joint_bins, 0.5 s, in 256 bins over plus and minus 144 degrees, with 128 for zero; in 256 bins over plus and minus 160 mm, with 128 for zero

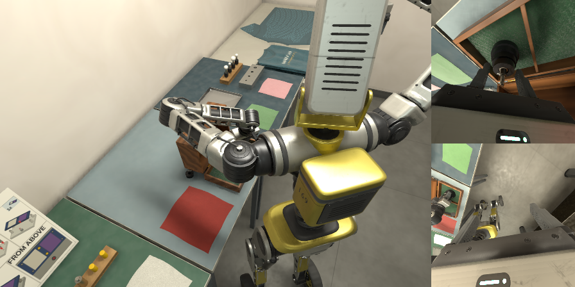R joints -9 136 37 91 -42 106 -152, 351 -306 468, 0 0 -100, -1 -100 0, 110. L joints 91 32 -114 125 -125 77 111, 384 109 71, 37 7 -93, -17 99 0, 55. Torso joints 464. Base. Camera -366 358 910, 67 -12 -73, -25 -97 -6

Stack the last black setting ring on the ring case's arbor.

128 128 128 128 128 128 128 255 131 129 131 130 133 131 127 131 128 128 128 128
